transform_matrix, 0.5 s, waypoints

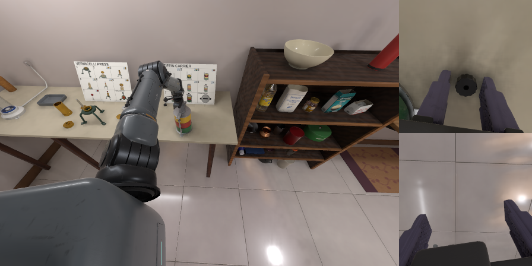R 574 -254 768, 0 0 -100, 0 -100 0, 94. L 156 841 798, 0 0 -100, 37 93 0, 38. Base. Head 80 52. Camera 173 74 1519, 11 61 -79, 98 -17 0
right matrix: 1.000 0.000 0.000 0.574 0.000 -1.000 -0.001 -0.254 0.000 0.001 -1.000 0.768; gripper: 0.094
left matrix: -0.930 0.368 -0.001 0.156 0.368 0.930 0.000 0.841 0.001 0.000 -1.000 0.798; gripper: 0.038
base: 0.000 0.000 0.000
head: 1.397 0.909

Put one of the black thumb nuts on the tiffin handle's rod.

right matrix: 1.000 0.000 0.000 0.574 0.000 -1.000 0.000 -0.254 0.000 0.000 -1.000 0.767
left matrix: -0.930 0.368 0.000 0.156 0.368 0.930 0.001 0.841 0.001 0.001 -1.000 0.796; gripper: 0.000
head: 1.395 0.909
